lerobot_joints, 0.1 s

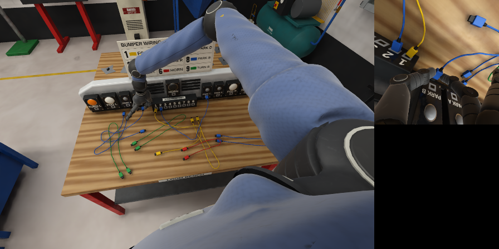R joints 89 26 -123 80 -47 -7 47, 919 -176 938, 25 3 -97, -15 99 -1, 63, tips 0 -13 174, 15 126 155, -15 19 178. Torso joints 947. Base. Head -30 53. Camera 123 -44 1755, 52 -31 -80, -51 -86 0
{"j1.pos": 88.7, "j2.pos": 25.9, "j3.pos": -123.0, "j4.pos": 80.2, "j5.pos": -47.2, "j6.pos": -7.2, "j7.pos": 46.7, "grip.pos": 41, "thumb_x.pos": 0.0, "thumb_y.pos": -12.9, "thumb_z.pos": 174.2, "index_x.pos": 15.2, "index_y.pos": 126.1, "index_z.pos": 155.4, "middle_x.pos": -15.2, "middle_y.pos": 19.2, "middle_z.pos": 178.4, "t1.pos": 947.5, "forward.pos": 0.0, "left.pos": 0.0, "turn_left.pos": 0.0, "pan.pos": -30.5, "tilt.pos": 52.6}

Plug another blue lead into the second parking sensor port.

{"j1.pos": 88.2, "j2.pos": 24.9, "j3.pos": -122.5, "j4.pos": 77.5, "j5.pos": -46.9, "j6.pos": -5.4, "j7.pos": 45.3, "grip.pos": 32, "thumb_x.pos": 0.0, "thumb_y.pos": -7.2, "thumb_z.pos": 171.7, "index_x.pos": 15.2, "index_y.pos": 126.3, "index_z.pos": 155.3, "middle_x.pos": -15.2, "middle_y.pos": 9.0, "middle_z.pos": 175.1, "t1.pos": 947.5, "forward.pos": 0.0, "left.pos": 0.0, "turn_left.pos": 0.0, "pan.pos": -30.4, "tilt.pos": 52.6}
